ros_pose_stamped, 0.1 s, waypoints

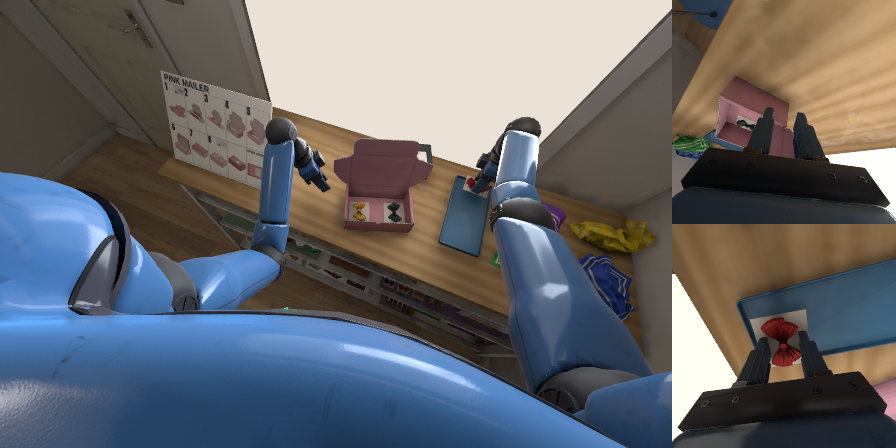R 708 -335 62, 0 0 -100, -97 23 -1, 41. L 546 169 115, 13 -40 -91, 87 49 -9, 30. Camera 93 15 740, 45 11 -88, 24 -97 0
right_pose: {position: {x: 0.7080, y: -0.3351, z: 0.0622}, orientation: {x: -0.622, y: 0.783, z: -0.003, w: 0.001}}
right_gripper: {position: 0.0405}
left_pose: {position: {x: 0.5455, y: 0.1685, z: 0.1146}, orientation: {x: 0.486, y: 0.848, z: -0.144, w: 0.157}}
left_gripper: {position: 0.0300}

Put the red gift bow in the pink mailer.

right_pose: {position: {x: 0.7076, y: -0.3351, z: 0.0915}, orientation: {x: -0.622, y: 0.783, z: 0.003, w: -0.001}}
right_gripper: {position: 0.0378}
left_pose: {position: {x: 0.5462, y: 0.1685, z: 0.1447}, orientation: {x: 0.486, y: 0.848, z: -0.145, w: 0.156}}
